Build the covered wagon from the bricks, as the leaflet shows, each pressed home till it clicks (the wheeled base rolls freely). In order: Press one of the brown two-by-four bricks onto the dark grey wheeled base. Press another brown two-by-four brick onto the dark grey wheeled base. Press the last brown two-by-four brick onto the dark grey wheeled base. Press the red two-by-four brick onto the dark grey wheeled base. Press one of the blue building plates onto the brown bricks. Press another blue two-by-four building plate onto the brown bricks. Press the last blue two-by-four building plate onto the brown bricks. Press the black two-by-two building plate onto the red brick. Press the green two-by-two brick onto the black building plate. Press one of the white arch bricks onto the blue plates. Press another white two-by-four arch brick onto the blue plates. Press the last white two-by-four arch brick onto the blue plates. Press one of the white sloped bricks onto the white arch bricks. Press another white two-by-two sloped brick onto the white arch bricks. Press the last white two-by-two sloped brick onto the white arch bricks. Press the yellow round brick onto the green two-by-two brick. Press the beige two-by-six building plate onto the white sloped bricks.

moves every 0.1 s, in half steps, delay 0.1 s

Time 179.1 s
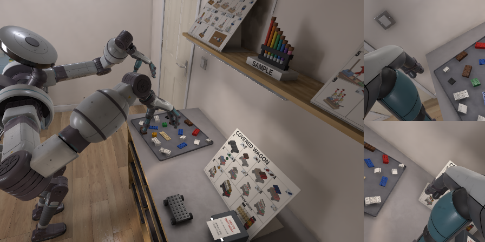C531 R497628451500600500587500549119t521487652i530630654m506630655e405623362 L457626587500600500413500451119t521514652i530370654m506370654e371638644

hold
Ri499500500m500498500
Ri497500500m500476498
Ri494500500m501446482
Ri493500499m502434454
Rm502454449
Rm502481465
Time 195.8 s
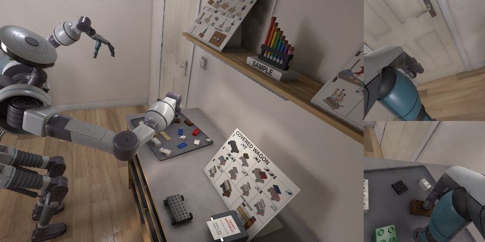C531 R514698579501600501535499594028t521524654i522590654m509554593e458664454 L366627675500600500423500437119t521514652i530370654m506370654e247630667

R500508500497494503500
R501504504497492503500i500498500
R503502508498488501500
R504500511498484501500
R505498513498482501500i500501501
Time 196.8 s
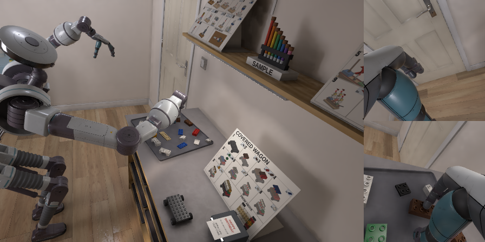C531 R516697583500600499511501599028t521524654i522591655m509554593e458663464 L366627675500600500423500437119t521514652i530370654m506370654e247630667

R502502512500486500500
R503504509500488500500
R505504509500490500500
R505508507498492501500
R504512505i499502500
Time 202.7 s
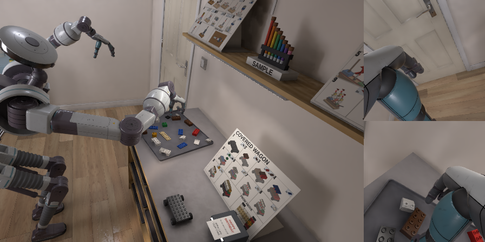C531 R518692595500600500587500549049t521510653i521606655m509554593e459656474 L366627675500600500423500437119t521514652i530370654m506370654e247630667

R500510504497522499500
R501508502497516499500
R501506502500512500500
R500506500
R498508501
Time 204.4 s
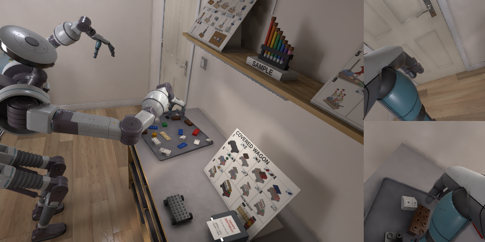C531 R518698596500600499595501533050t521510653i521606655m509554593e458659478 L366627675500600500423500437119t521514652i530370654m506370654e247630667

R500512500
R498512501
R498510501
R500508500
R500506500
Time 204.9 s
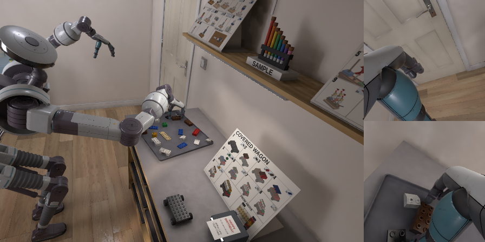C531 R517702596500600499595500533050t521510653i521606655m509554593e458660478 L366627675500600500423500437119t521514652i530370654m506370654e247630667

hold
R500502500
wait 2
Rt500503500i500498500
Rt500506500i500495500
hold
Rt500505500i500495500
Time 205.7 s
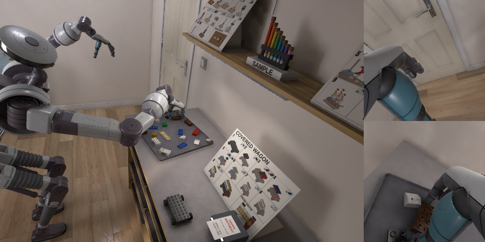C531 R517702596500600499595500533044t521514653i521603655m509554593e457661478 L366627675500600500423500437119t521514652i530370654m506370654e247630667

Rt500504500i500495500
Rt500501500i500498500
Rt501505500i501494500m500500499
Rt500502500i500498500m500500501
Rt500503500i500496500m500500499
Rt500508499i500491499m500500497
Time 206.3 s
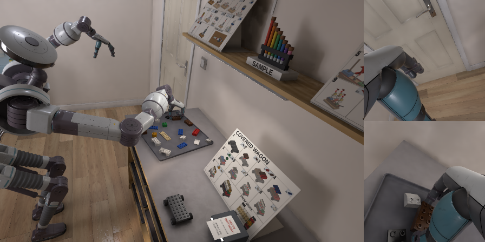C531 R517702596500600499594500533038t521518653i522598655m509554592e457661478 L366627675500600500423500437119t521514652i530370654m506370654e247630667

Rt500501500i500498500m500500501
Rt501506500i501495500m500500499
Rt501508499i501493499m500500496
Rt501508499i501493499m500500496
Rt500505500i500495500m500500496
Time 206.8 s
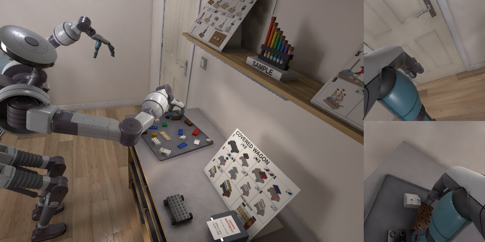C531 R517702596500600500594500533035t522520653i522596654m509555590e457661478 L366626675500600500423500437119t521514652i530370654m506370654e247630667

Rt500503500i500497500m500500496
Rt500502500i500498500
R501506497t500502500i500498500m500500499
R501502497t500502500i500498500m500500502
R501498497m500500503
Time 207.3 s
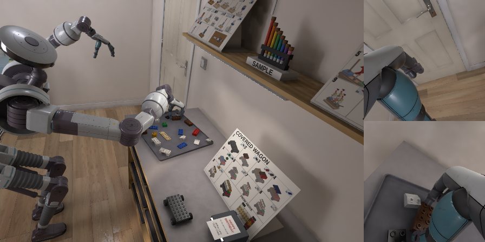C531 R517702596500600500594500533037t522519653i521597654m509555585e458661478 L366627675500600500423500437119t521514652i530370654m506370654e247630667

R502492499t500504500i500496500
R502486499t500505500i501495500m500499500e504486499
R501480497i501494500m500500498
R501478497i500496500
R501480497t500501500i500499500
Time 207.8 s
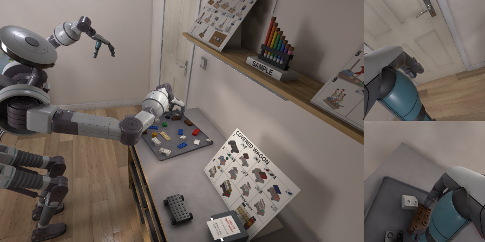C531 R518698596500600499595500533033t522521653i522594655m509554586e458658477 L366627675500600500423500437119t521514652i530370654m506370654e247630667

R502478499t499497500i499503500m500500507
R500482500t500496500i500504500
R500506500t500497500
hold
hold
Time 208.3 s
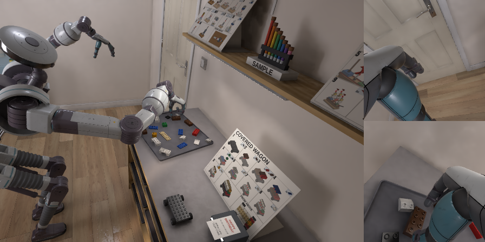C531 R518695595500600499594500533036t521520653i522596655m509554592e458657477 L366626675500600500423500437119t521514652i530370654m506370654e247630667

hold
hold
R496500501t500498500i500502500
R495502504500502500500t500494500i500506500
Rt500492500i500508500
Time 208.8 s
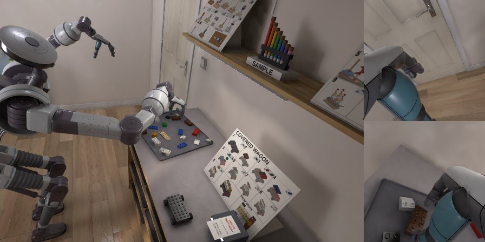C531 R518696595500600499595500533037t521519653i522597655m509554592e458658477 L366627675500600500423500437119t521514652i530370654m506370654e247630667

Rt500493500
hold
hold
hold
hold
R500504500
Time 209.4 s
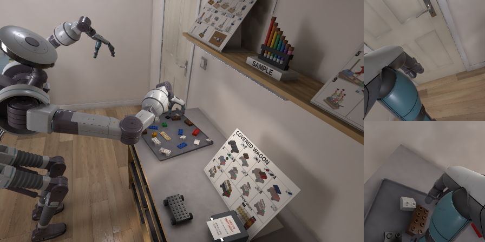C531 R517696596500600499595500532049t521511653i522605655m509554592e458658478 L366627675500600500423500437119t521514652i530370654m506370654e247630667

R500510500
R500512500
R500512500
R501510502
R501512502
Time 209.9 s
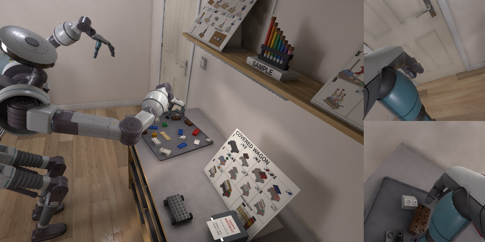C531 R517699596500600499595501532049t521511653i522605655m509554592e458659478 L366627675500600500423500437119t521514652i530370654m506370654e247630667

R500510500
R500512500
R502510499
R500510500
R500508500
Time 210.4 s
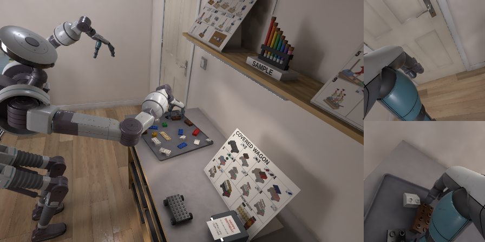C531 R517702596500600499595501532049t521511653i522605655m509554592e458661478 L366627675500600500423500437119t521514652i530370654m506370654e247630667

hold
R500502500
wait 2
Rt500504500i500497500
R497500499
Rt500510500i500491500m500500498
Rt500502500i500498500m500500501
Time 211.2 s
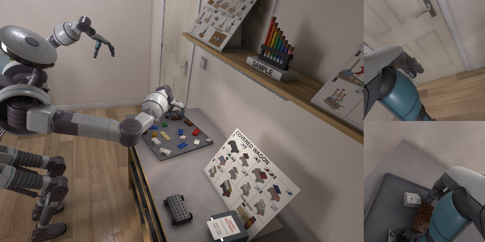C531 R517702596500600499595500532046t521513653i522603655m509554592e458661478 L366627675500600500423500437119t521514652i530370654m506370654e247630667

Rt500505500i500494500m500500499
Rt500498500i500502500m500500501
Rt500498500
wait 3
Rt500501500
Rt500505500i500495500m500500499
Rt500501500i500499500m500500501
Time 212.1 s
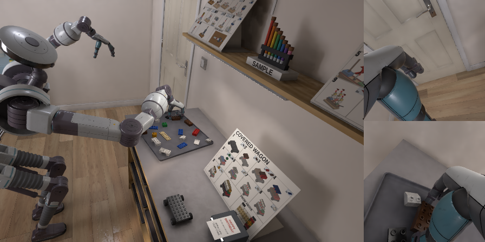C531 R517702596500600499595500532042t521516653i522601655m509554592e458661477 L366627675500600500423500437119t521514652i530370654m506370654e247630667

Rt500502500i500498500
Rt500507499i500493499m500500498
Rt500501500i500498500m499500500
Rt500505500i500495500m500500499
Rt500507500i501493500m500500496
Rt500506500i500494500
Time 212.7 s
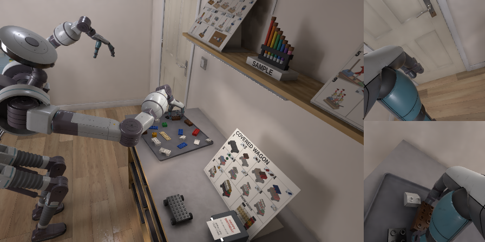C531 R517702596500600499595500532038t521518653i521598654m508554592e458661478 L366626675500600500423500437119t521514652i530370654m506370654e247630667

Rt500503500i500496500m500500496
Rt500501500i500498500m500500496
Ri500498500m500500498
Rt500501500i500499500
R502506499t501507499i501494499m500500502
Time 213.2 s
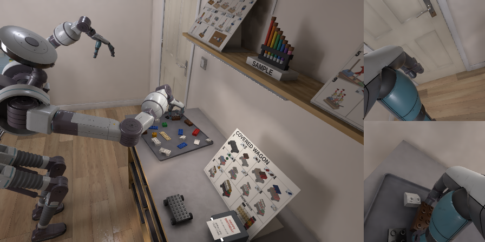C531 R517702596500600499595500532037t521519654i521598655m509554585e458661478 L366627675500600500423500437119t521514652i530370654m506370654e247630667

Rt500502500i500498500m500500507
Rt500503500i500497500
Rt500508499i501492500m500500502
Rt501515498i502486499m500500496
Rt501517498i502484498
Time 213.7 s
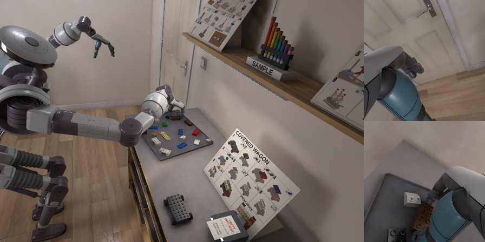C531 R517702596500600499595500532036t521520653i521597655m509554592e458661478 L366626675500600500423500437119t521514652i530370654m506370654e247630667

Rt501514498i501487498m500500496
Rt501511499i501490499m500500496
Rt501508499i501492499m500500496
Rt500506500i500494500m500500496
Rt500504500i500495500m500500497
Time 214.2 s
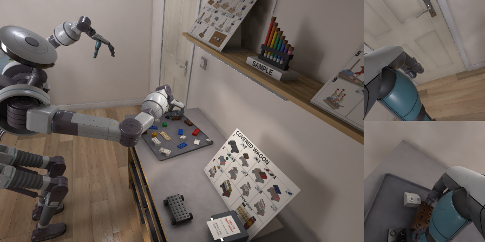C531 R517702596500600500595500532033t522521653i522595654m509554584e458661478 L366627675500600500423500437119t521514652i530370654m506370654e247630667

R500504500t500504500i500496500m500500499
R500502500t500504500i501497500m500500502
R500500500m500500504
R500498500t500505499i500495499
R500498500t500506499i500493499m500500501
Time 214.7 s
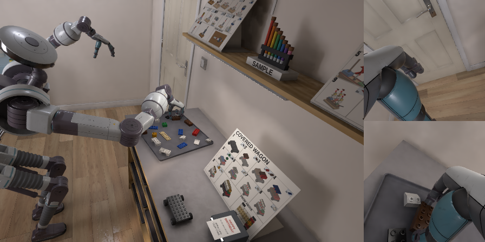C531 R517701596500600499595500532036t522520654i522597655m509554584e458661478 L366627675500600500423500437119t521514652i530370654m506370654e247630667

R500498500t500508499i500492499m500500498
R500496500i501492500m500500497
R500496500m500500496
R501496502m500501497
Rt500505499i500496499m500501499
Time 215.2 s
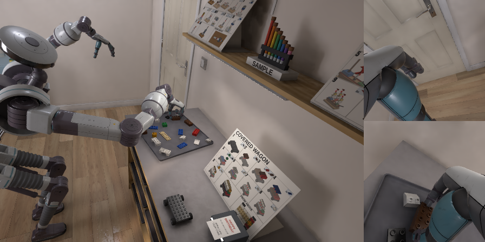C531 R517701596500600499595501532033t521521653i521594655m509554582e458661478 L366627675500600500423500437119t521514652i530370654m506370654e247630667

R500498500t500504500i500497500m500500501
Rt500503500i500498500m500499503
Rt500502500m500499504
Rt501506499i501494499m500500505
Rt501511499i501489499m500500501
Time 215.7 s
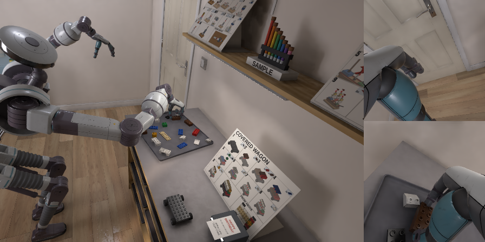C531 R517700596500600499595501532034t521521653i521595655m509554585e458660478 L366627675500600500423500437119t521514652i530370654m506370654e247630667

Rt501516498i502484498m500501497
Rm500500496
Rm500500496
Rt501514498i502486498m500500497
Rt501513498i502488498m500501497
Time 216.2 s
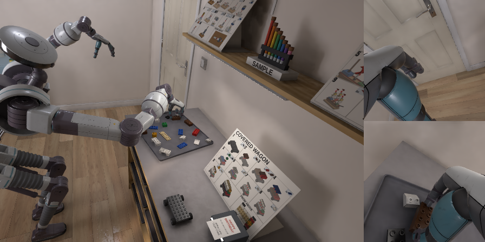C531 R517700596500600499595500532032t521522653i521594655m509555582e458660478 L366627675500600500423500437119t521514652i530370654m506370654e247630667

Rt501511498i502489498
Ri501490499
Ri501489499
Rt501513498i501487498m500500499
Rt501513498
hold
Rt502521496i503479496m500500501
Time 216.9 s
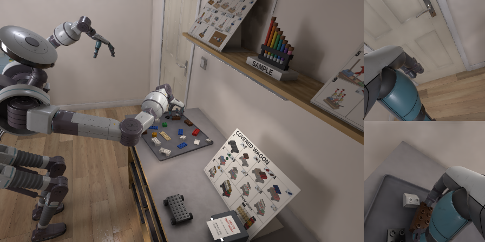C531 R517700596500600499595500532032t521522653i521594654m509556579e458660478 L366627675500600500423500437119t521514652i530370654m506370654e247630667

Rt502529494i504472494
Ri504471494
hold
Rm500500499
hold
Rt502528494i504473494
Rt502527494i504474494
hold
R500496500t502526495i503475495
R500492500e502488499
R501482502
R501470502
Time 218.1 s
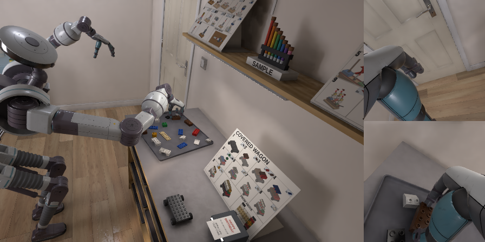C531 R517700596500600499595501532032t521522653i521594655m509556579e458659478 L366627675500600500423500437119t521514652i530370654m506370654e247630667

R499460498
R501448491500504500500
R503444473500508500500
R501448451500510500500t502525495i504476495
R500462425500512500500e508482442
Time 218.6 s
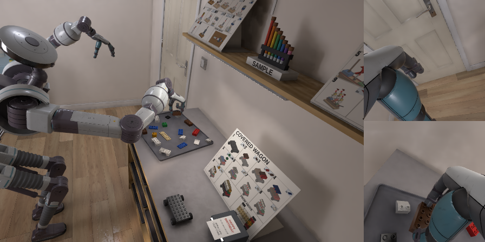C531 R517688594500600500596500529032t521523653i521594655m509556579e459654477 L366627675500600500423500437119t521514652i530370654m506370654e247630667

R499478411498516501500e507488427
R499490400498518501500e503496422
R499496398499520503500e498502420
R501496397501520502500e496500420
R499502398498522501500e493502424
